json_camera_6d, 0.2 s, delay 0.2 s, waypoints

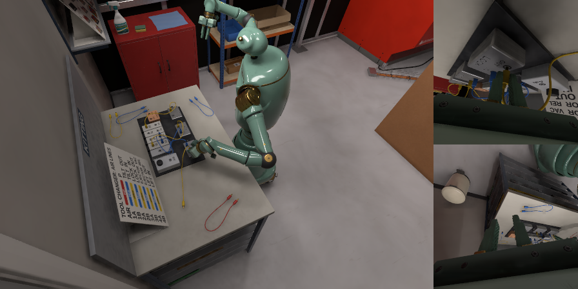R -85 -750 1639, -24 83 50, 86 42 -30, 26. L -149 31 1343, -55 13 82, -58 65 -49, 12. Base. Camera 2020, 0 -60 -80
{"right": {"position": [-0.085, -0.750, 1.639], "rotation": [0.461, -0.357, 0.812, 0.856, 0.422, -0.300], "gripper": 0.026}, "left": {"position": [-0.149, 0.031, 1.343], "rotation": [0.599, 0.747, 0.288, -0.578, 0.652, -0.490], "gripper": 0.012}, "base": [0.000, 0.000, 0.000]}

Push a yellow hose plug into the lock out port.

{"right": {"position": [-0.086, -0.749, 1.638], "rotation": [0.462, -0.357, 0.812, 0.856, 0.421, -0.301], "gripper": 0.026}, "left": {"position": [-0.149, 0.042, 1.357], "rotation": [0.602, 0.746, 0.285, -0.574, 0.652, -0.495], "gripper": 0.000}, "base": [0.000, 0.000, -0.001]}
